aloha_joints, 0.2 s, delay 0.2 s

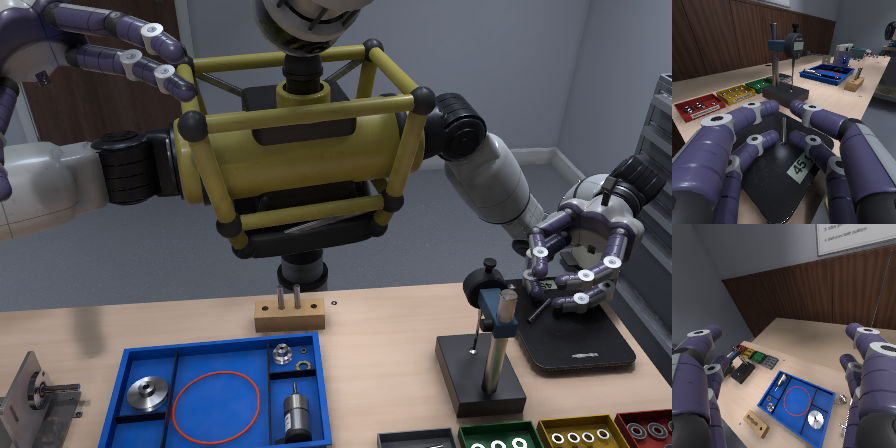R joints 102 71 -23 139 -83 84 -26, 460 -330 448, 86 44 -28, 38 -89 -24, 202, tips 29 -117 235, 29 116 235, -29 116 235, -29 -116 235. L joints -6 38 38 142 -72 73 -117, 476 345 62, 49 -84 -21, -86 -50 0, 16, tips 29 21 234, 29 -20 234, -29 -21 234, -29 22 234. Torso joints 355. Camera 1098 -220 686, -80 23 -55, 27 96 0
[-0.111, 0.659, 0.667, 2.475, -1.253, 1.273, -2.050, 0.08, 0.029, 0.021, 0.234, 0.029, -0.020, 0.234, -0.029, -0.021, 0.234, -0.029, 0.022, 0.234, 1.783, 1.242, -0.409, 2.427, -1.453, 1.468, -0.451, 1.00, 0.029, -0.117, 0.235, 0.029, 0.116, 0.235, -0.029, 0.116, 0.235, -0.029, -0.116, 0.235, 0.355]

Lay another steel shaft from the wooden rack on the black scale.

[-0.043, 0.753, 0.659, 2.479, -1.237, 1.245, -1.953, 0.13, 0.029, 0.026, 0.234, 0.029, -0.026, 0.234, -0.029, -0.026, 0.234, -0.029, 0.025, 0.234, 1.780, 1.244, -0.408, 2.428, -1.452, 1.466, -0.452, 1.00, 0.029, -0.117, 0.235, 0.029, 0.116, 0.235, -0.029, 0.116, 0.235, -0.029, -0.116, 0.235, 0.355]
